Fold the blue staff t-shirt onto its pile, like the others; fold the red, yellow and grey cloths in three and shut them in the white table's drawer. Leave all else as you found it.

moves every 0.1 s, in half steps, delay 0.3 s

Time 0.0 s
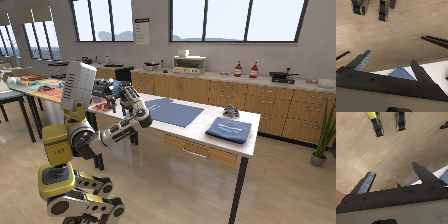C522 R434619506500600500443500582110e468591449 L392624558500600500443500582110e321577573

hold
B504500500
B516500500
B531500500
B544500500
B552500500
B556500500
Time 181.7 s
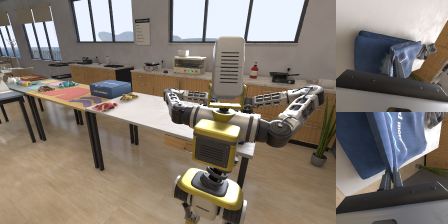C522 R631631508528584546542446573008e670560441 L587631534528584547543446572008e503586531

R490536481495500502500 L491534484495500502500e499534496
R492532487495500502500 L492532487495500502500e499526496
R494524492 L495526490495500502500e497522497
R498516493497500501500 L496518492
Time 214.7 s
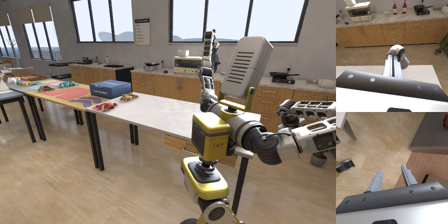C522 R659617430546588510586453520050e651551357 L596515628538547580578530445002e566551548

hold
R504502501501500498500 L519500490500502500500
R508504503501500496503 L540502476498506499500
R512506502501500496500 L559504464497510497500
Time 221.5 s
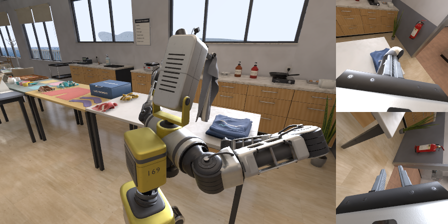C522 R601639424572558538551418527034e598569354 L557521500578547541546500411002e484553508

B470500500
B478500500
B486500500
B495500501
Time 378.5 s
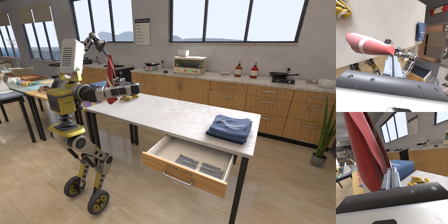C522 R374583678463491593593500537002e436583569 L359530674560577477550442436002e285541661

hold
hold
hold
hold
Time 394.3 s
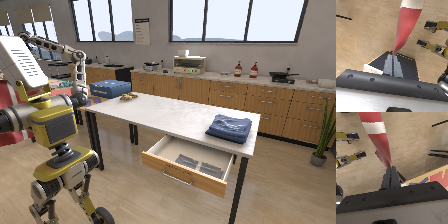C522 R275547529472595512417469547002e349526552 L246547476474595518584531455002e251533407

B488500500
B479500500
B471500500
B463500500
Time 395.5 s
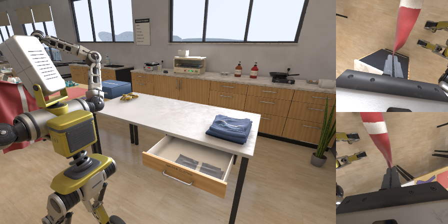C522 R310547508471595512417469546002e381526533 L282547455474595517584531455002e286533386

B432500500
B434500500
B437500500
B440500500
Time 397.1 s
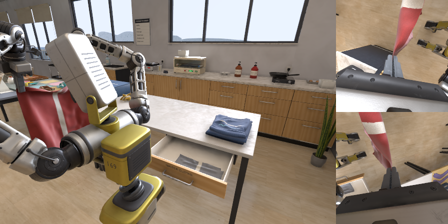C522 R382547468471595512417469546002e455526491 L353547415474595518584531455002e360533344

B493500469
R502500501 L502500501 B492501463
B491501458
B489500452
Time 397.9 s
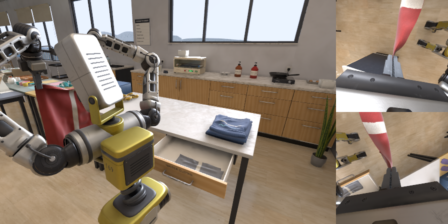C522 R402547476474595517427469561002e476526485 L363547429478595522573531439002e356533357

B485501429
B484501425
L500500500 B484501423
B483501421
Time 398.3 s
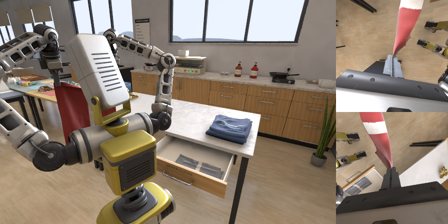C522 R423547480478595522441469575002e497526474 L376547442483595526559531426002e355533372

R502500501 B483501419
B483501418
L500500500 B483502418
B483502418
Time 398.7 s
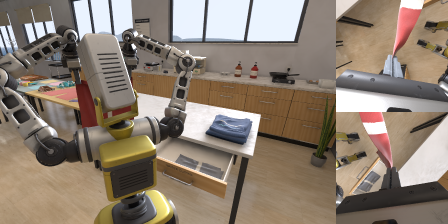C522 R450547478484595527461469587002e520526455 L395547453490595529540531414002e357533390

B483501419
B483501420
B483501422
B484501424
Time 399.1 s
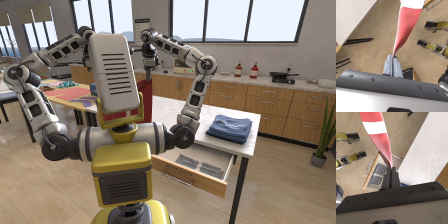C522 R477547470491595530484469594002e539526430 L417547460498595531517531406002e364533408

B485501427
B486501431
B486501435
R498500499 B487501439
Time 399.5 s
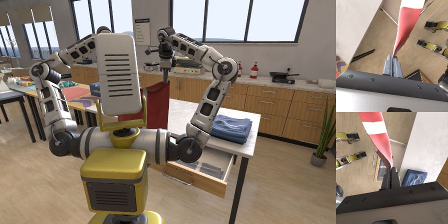C522 R499547456499595531507469595002e550526402 L439547460505595531494531405002e376533423

B488501443
B489500449
R499500502 B490500454
B492500460
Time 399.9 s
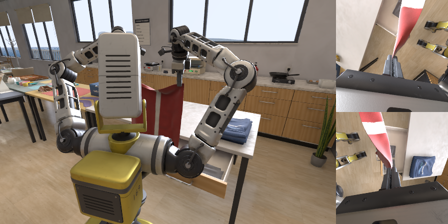C522 R514547441505595531526469592002e553526377 L456547457511595529475531408002e387533433

B493500466
R499500502 L497500501 B494500473
B496500479
B497500486
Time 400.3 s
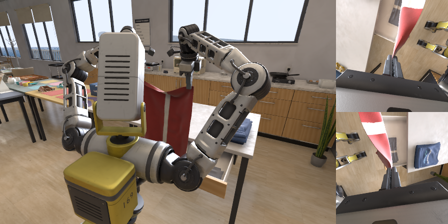C522 R523547429509595530538469587002e553526359 L468547452515595527463531413002e397533439

R499500502 B498500493
hold
hold
hold
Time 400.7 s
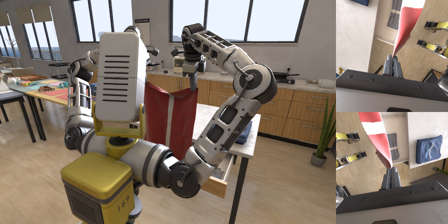C522 R526547423511595529543469585002e552526350 L472547450517595526458531415002e401533441

hold
hold
hold
hold
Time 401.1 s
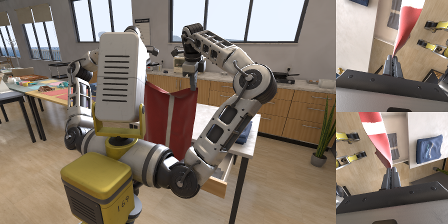C522 R526547423511595529543469585002e551526350 L472547450517595526458531415002e401533441

hold
hold
hold
hold
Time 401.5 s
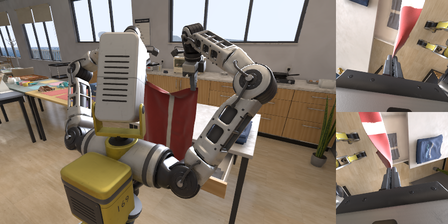C522 R526547423511595529543469585002e551526350 L472547450517595526458531415002e402533441

hold
hold
hold
hold
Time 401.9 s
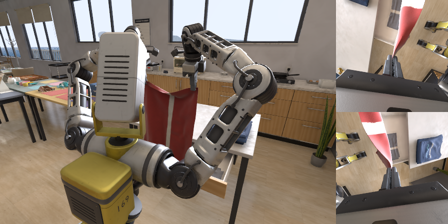C522 R526547423511595529543469585002e551526350 L472547450517595526458531415002e402533441

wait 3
B503500500
B512500498
B526500496
B540500494
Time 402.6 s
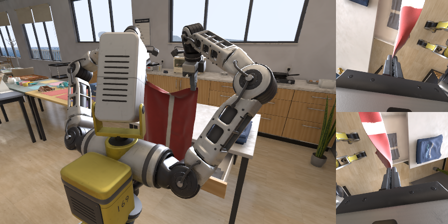C522 R526547423511595529543469585002e551526350 L472547450517595526458531415002e402533441

B550500492
B556499491
B559499491
B557500492
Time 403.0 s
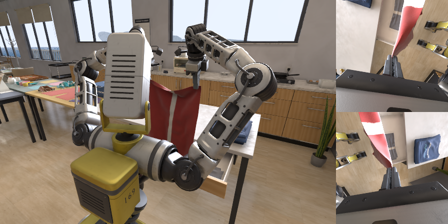C522 R532547431511595529544469584002e556526358 L478547459517595526457531416002e407533451

B550500493
B540500494
B528500495
B514500497
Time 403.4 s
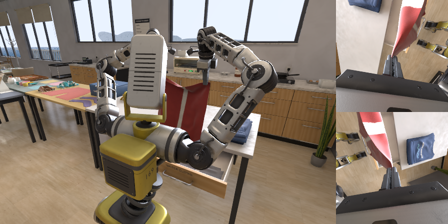C522 R546547452512595529546469583002e569526378 L493547481518595525454531417002e422533475

hold
hold
hold
hold
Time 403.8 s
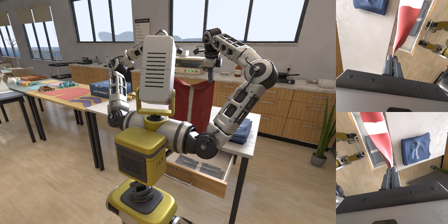C522 R554547463512595528548470582002e575526388 L502547493518595525453531417002e430533487

hold
hold
hold
hold
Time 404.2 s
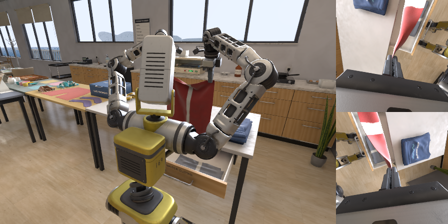C522 R553547462512595528548469582002e575526388 L501547492518595525453531417002e430533487

hold
hold
hold
hold
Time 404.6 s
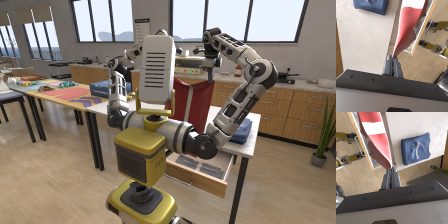C522 R554547462512595528548469582002e575526388 L501547492518595525453531417002e430533487

hold
hold
hold
hold
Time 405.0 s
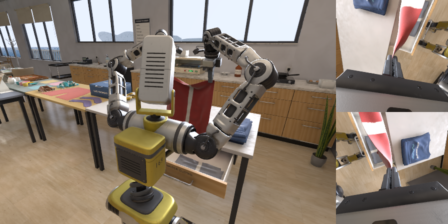C522 R554547462512595528548469582002e575526388 L501547492518595525453531417002e430533487

hold
hold
hold
hold
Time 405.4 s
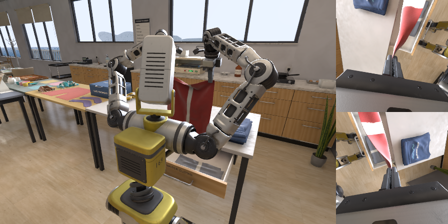C522 R554547462512595528548469582002e575526388 L501547492518595525453531417002e430533487

hold
hold
hold
hold
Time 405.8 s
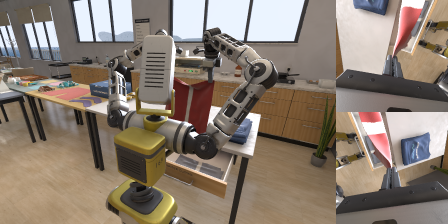C522 R554547462512595528548469582002e575526388 L501547492518595525453531417002e430533487

hold
hold
hold
hold
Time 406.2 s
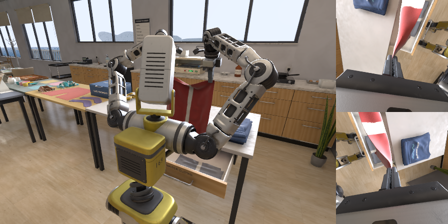C522 R554547462512595528548469582002e575526388 L501547492518595525453531417002e430533487

hold
hold
hold
R505502491 L505502491
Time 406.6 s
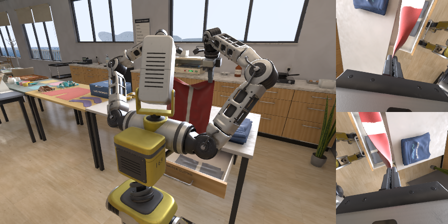C522 R554547462512595528548469582002e575526388 L501547492518595525453531417002e430533487

R514504479497500501500 L513504481497500501500
R521506469495500502500 L521506471497500503500
R525508466495500502500 L524508468494502504500
R525510464495500502500 L522510467494502504500
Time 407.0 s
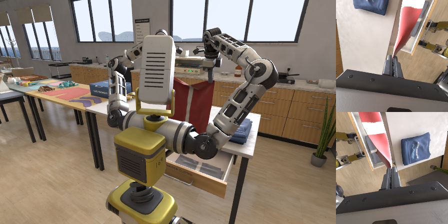C522 R554547462512595528548469582002e576526387 L501547492518595525453531417002e430532487

R523510464495500502500 L520510467495500502500
R522512467493502502500 L519512469495500502500
R519514469493502502500 L519514471495500502500
R519514471495500502500e512512477 L518514474495500502500
